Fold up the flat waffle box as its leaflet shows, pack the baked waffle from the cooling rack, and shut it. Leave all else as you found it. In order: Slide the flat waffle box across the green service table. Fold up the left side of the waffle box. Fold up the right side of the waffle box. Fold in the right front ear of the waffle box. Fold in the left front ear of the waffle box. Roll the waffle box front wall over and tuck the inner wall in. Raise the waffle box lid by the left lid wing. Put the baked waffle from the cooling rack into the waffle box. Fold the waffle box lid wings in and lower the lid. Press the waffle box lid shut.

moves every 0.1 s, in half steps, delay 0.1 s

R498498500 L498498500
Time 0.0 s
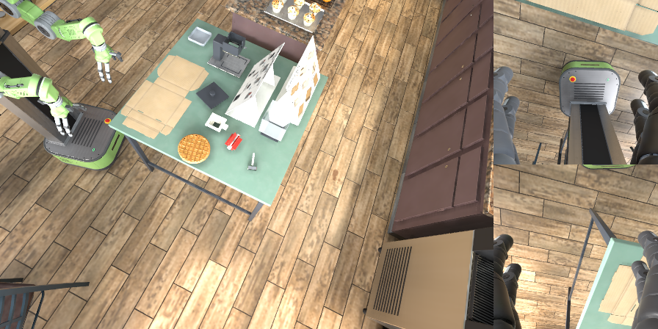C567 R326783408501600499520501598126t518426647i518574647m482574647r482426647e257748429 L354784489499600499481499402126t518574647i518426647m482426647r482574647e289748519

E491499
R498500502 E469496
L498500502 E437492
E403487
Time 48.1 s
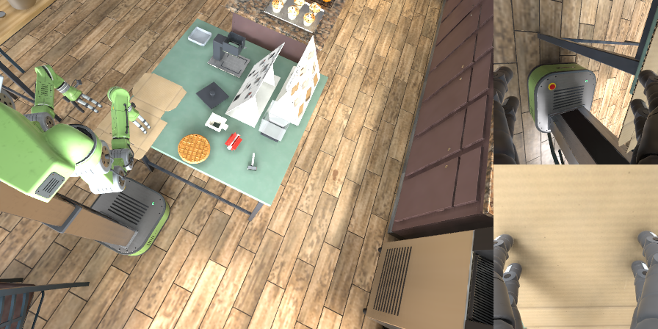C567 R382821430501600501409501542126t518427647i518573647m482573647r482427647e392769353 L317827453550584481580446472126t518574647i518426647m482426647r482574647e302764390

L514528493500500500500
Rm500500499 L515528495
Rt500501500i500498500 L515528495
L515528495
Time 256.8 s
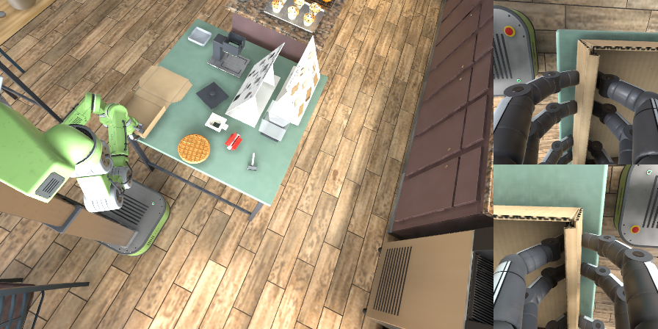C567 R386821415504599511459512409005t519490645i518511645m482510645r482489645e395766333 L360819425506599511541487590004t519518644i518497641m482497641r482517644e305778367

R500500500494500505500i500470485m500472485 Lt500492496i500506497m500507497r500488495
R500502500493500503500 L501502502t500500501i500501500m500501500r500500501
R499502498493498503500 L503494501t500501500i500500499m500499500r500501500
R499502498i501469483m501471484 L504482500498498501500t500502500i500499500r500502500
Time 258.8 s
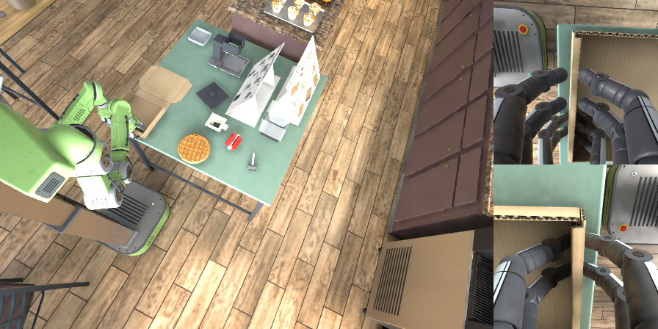C567 R386821415501600504460504409006t519491645i518512646m482511645r482489645e394765337 L362807426503600506541493591009t519509647i518484647m482482646r482511647e310772372

Lt500499500i500502500m500501500r500499500
Lt500493496i500512496m500512496r500490495
Lt500484491i500525488m500525489r500478487
Lt500476485i500535480m500534481r500467478
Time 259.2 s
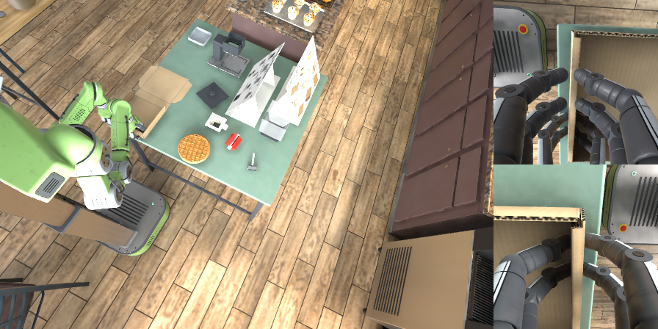C567 R386821415501600504460504409005t518491645i518512646m482511645r482490644e394765337 L362807426503600506541493591000t519502645i518489645m482488645r482503645e310772372

Lt500478486i500532480m500531482r500470479
Lm500530482
L500498500
Li500532480
L500500500
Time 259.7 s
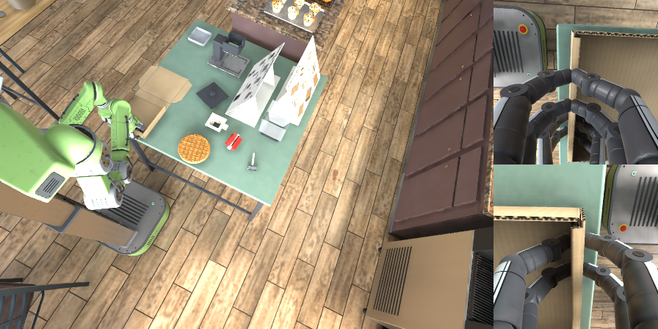C567 R386821415501600504460504409005t518491645i518512646m482511645r482490644e394765337 L362807426503600506541493591000t519500644i518491644m482491644r482500643e310772372

Rt500523486m501470483 L500500500
Le499482498
hold
L499502498
hold
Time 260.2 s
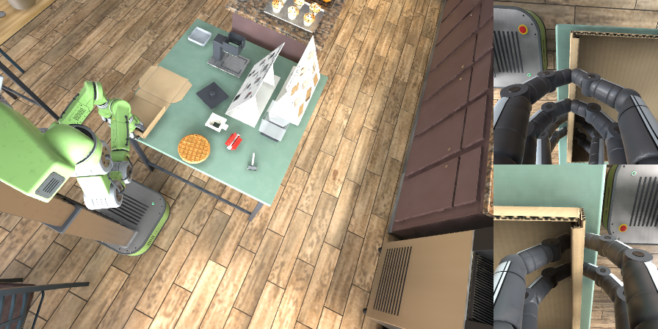C567 R386821415501600504460504409005t518491645i518512646m482511645r482490644e394765337 L362807426502600506541494591000t519500644i518491644m482491644r482500643e310771372

L500502500
L500504500
L501506497
L501506497
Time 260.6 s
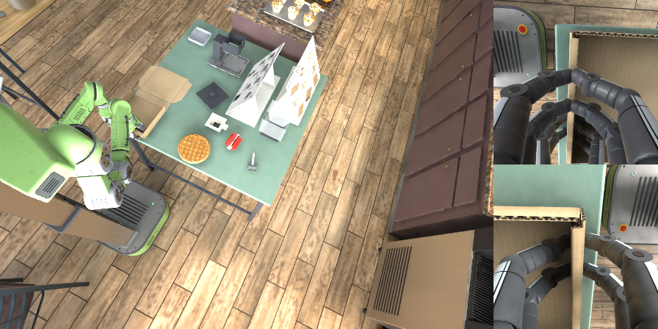C567 R386821415501600504460504409005t518491645i518512646m482511645r482490644e394765337 L362808427503600506541493591000t519500644i518491644m482491644r482500643e310772372

L498508496
L498510496
Ri501468481m501470483r501535476 L498512496i500531481m500529482r500473481
L498516496t499483490i500526486m500524487r500478486
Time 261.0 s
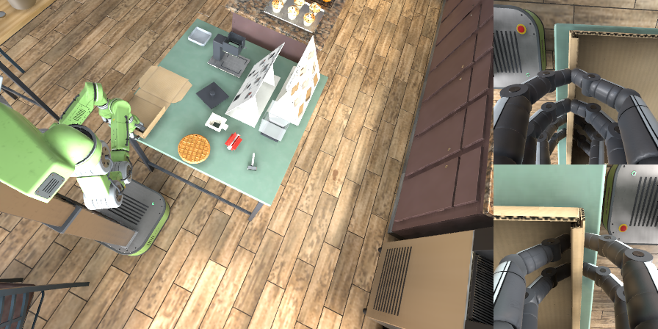C567 R386821415501600504460504409005t518491645i518512646m482511645r482490645e394765337 L363808427503600507541493591000t519500644i518491644m482490644r482500643e310772372

L498518496t499488493i500520490m500519491r500483491
L498520496t499492496i500514494m500513495r500489495
L498524496t499496499i500508497m500507498r500496499
L498526496t499499500i500505499m500504499r500499501
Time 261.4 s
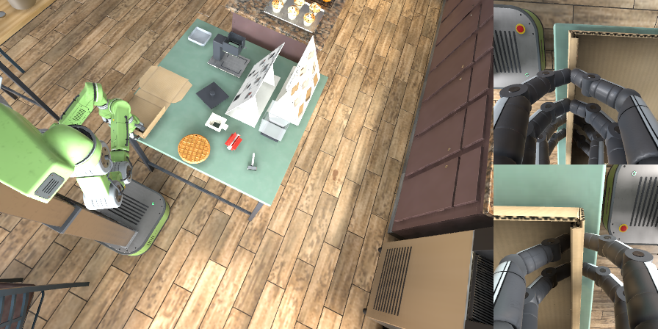C567 R386821415501600504460504409005t518491645i518512645m482510645r482490645e394765337 L363808427503600507541492591000t519500644i518490645m482489645r482499642e310772372

L498528496t500498500i500507498m500506498r500499501
L498530496t500497499i500508497m500507498r500497500
Lt500495498i500510497m500509498r500496500
Lt500494497i500511496m500510497r500495499
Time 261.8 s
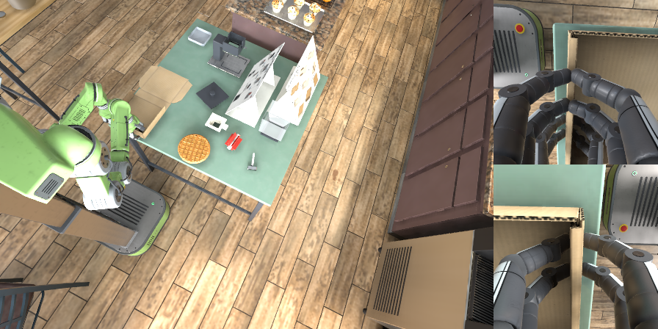C567 R386821415501600504460505409005t518491645i518512645m482510645r482490645e394765337 L363809427504600507540492591000t519501645i518489645m482488645r482499642e310773372

Lt500493497i500512496m500511496r500494498
Lt500493496i500513495m500512495r500493497
Lt500492496i500514495m500514495r500492497
Lt500491496i500516494m500515495r500490497
Lt500490495i500517493m500516494r500489496
Lt500504502i500498502m500498502r500508505
Li500501502m500501502r500506505
hold
L498526496t500504502
L499520498i500501502
L500514500i500501502m500504500
L500508500500500500500m500506500
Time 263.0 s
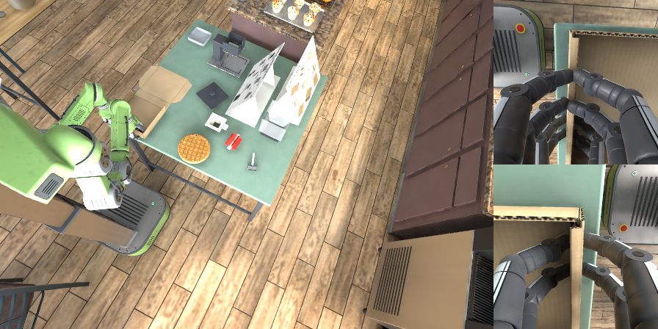C567 R386821415501600504459505409005t518491645i518512645m482510645r482490645e394765337 L363809427503600507540493591000t519503645i518491645m482486647r482498642e310773372

L501502502i500502501
L501498502i500503501m500508499
L501496502t499509500i500495501m500500499r500516504
Rt500522487i501468481m501470482r501534476 L499496498498498501500t500512500i500489500m500495498r500522503
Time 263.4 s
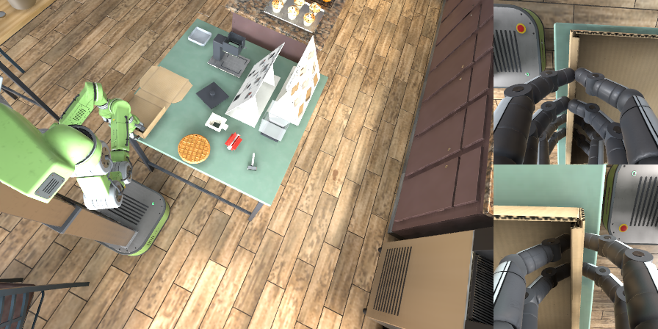C567 R386821415501600504459504409005t518491644i518512645m482510645r482490645e394765337 L363808427503600506540493591000t519506647i518492647m482488648r482500644e310772372

L496500497496498502500t500505500i500495500m500500499r500511503
L496500495496500502500t500505500i500494500m500495499r500507500
L496506495496500502500m500497500
Re501504497 L498514496t500509500i500492500m500491500r500508500e496498495
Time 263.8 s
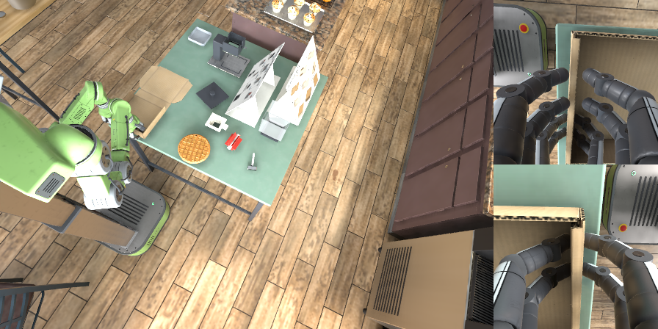C567 R386821415501600504459504409005t519491644i518512645m482510645r482490644e394765337 L362808427502600504540495592013t519514647i518485647m482486647r482515647e311771373

L501522497t500504500i500497500m500496500r500503500
L501524497t500507500i500493500m500492500r500507500
L499526498t500503500i500497500m500497500r500503500
L499526498t500506500i500493500m500493500r500507500
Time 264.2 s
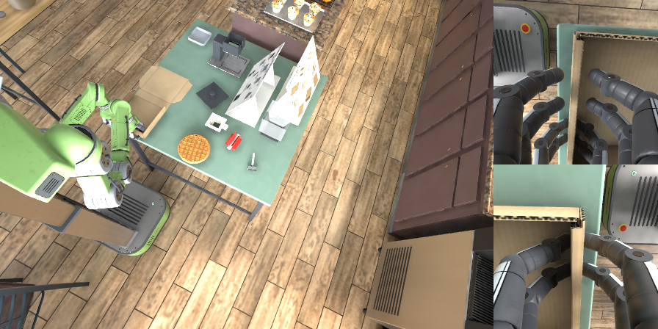C567 R386821415501600504459504409005t519491644i518512645m482510645r482490644e394765337 L362813426502600503540496592028t518522647i518478647m482478647r482522647e310773372

L499526498t500503500i500496500m500497500r500504500
L499528498m500497500
L499526498t500497499i500505499m500505499r500495499
L500518500t500488497i500518495m500517495r500482495
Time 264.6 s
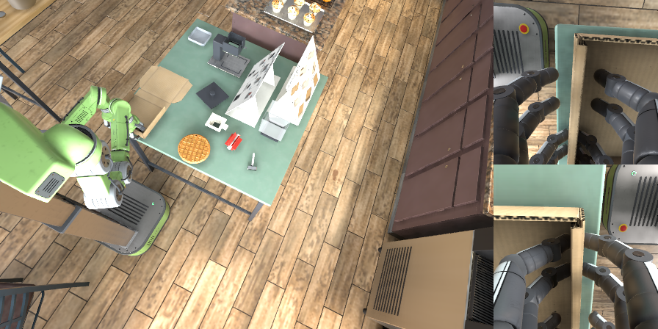C567 R386821415501600504459504409005t519491644i518512645m482510645r482490644e394765337 L362818426502600503540496592036t518526647i518474647m482474647r482526647e309774371

L500510500t500496500i500504500m500504500r500496500
Lt500491497i500513496m500513496r500488496
Lt500503501i500494502m500494502r500506502
hold
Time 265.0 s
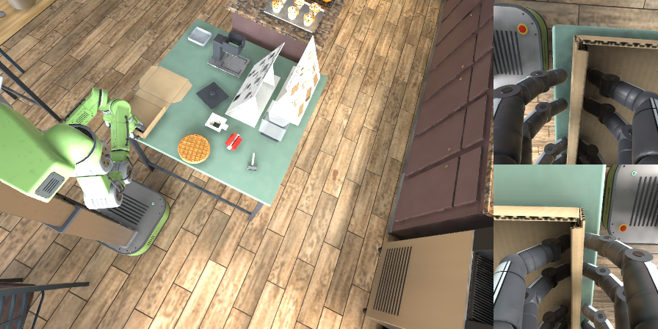C567 R386821415501600504459504409005t519491644i518512645m482510645r482490644e394765337 L362821426502600503540496592019t518519645i518484645m482483645r482516645e309775371

Lt500500502i500500502m500500502r500501502
Li500503501m500502501r500498501
L499500498
Rt500522488i501467480m501469482r501534477 Lt500496500i500504500m500504500r500496500
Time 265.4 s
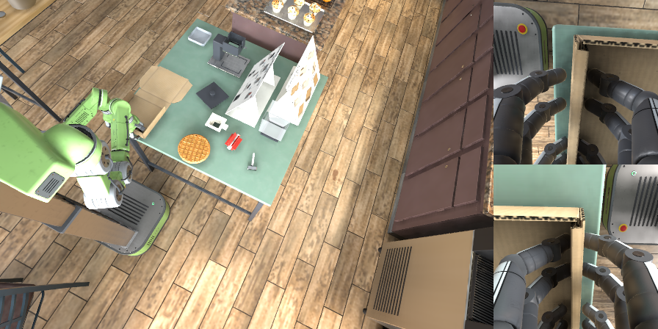C567 R386821415501600504459504409005t519491644i518512645m482510645r482490644e394765337 L362821426502600504540496592017t518517646i518484646m482484646r482517646e309775371

Lt500496500i500505500m500504500r500496500
Lt500496500i500505500m500504500r500496500
Lt500496500i500505500m500504500r500496500
Lt500500501i500501500m500499500r500496500
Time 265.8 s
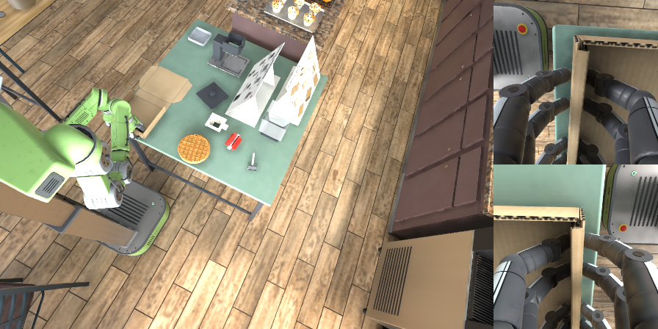C567 R386821415501600504459504409005t519491645i518512645m482510645r482490645e394765337 L362821426502600504540496592010t518514646i518488647m482486647r482513646e309775371

Lm500499500r500496500
Lt500495498i500509497m500508497r500494498
Lt500484493i500523489m500523490r500480490
Lt500475486i500535478m500534480r500468480
Lt500474485i500537475m500536477r500465477
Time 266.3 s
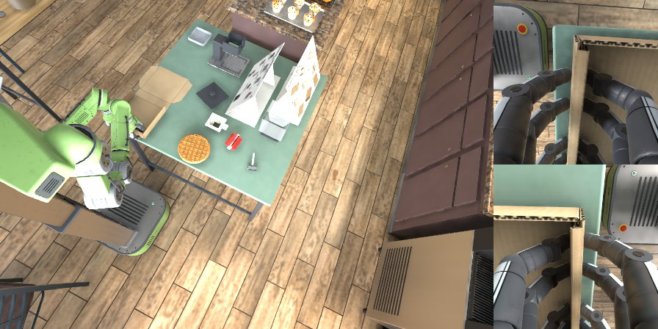C567 R385821415501600504459504409004t519491645i518512645m482510645r482490644e394765337 L362821426502600504540496592006t518512647i518490647m482488646r482510646e309775371

Li500535476m500534478
Li500535477
Lr500467479
hold
hold
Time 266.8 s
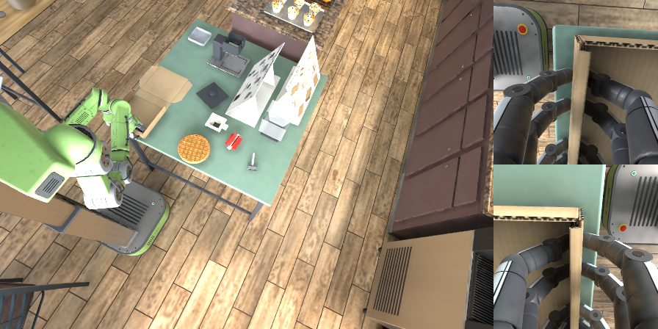C567 R386821415501600504459504409003t518492644i518511645m482509645r482491644e394765337 L362821426502600504540496592003t518510646i518492646m482490645r482509645e309775371

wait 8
Rt499520489i501467480m501470481r501532478
hold
hold
R499500498506500499500 L499498498505500497500
R499496498512500497500 L499496498511500495500
R499496498513500496500 L498496496514500493500
R498496496515500495500 L498496496514500493500
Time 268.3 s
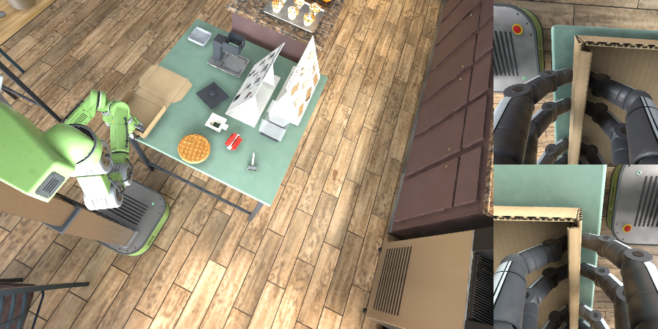C567 R386821415503599510459510409003t518492644i518511645m482509645r482491644e395766334 L362820426505599510540489591003t518510646i518492646m482490645r482509645e306776368

R498496496514500493500 L498498496513500494500
R498498496513500494500 L498498496513500494500
R499498498
R499498498504500500500
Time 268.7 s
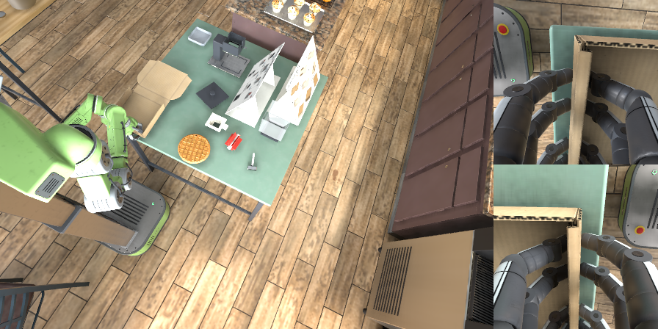C567 R385820415507598517460519410003t518492645i518511645m482509645r482491644e395767330 L362820426508598517539481590003t518510646i518492646m482490645r482509645e303777365

hold
hold
hold
hold
R502498499495498503500 L502500499496500502500
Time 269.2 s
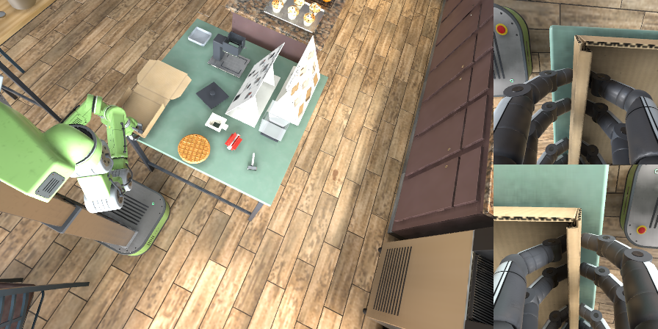C567 R385820415507598518460520411003t518492645i518511645m482509645r482491644e395767329 L362820426508598517539481590003t518510646i518492646m482490645r482509645e303777365

R500500500491498504500 L502500499490500503500
R501500502489500505500 L501500502487500504500
R500500500487500506500 L501500502487500506500
R501500502487500506500 L501500502487500506500
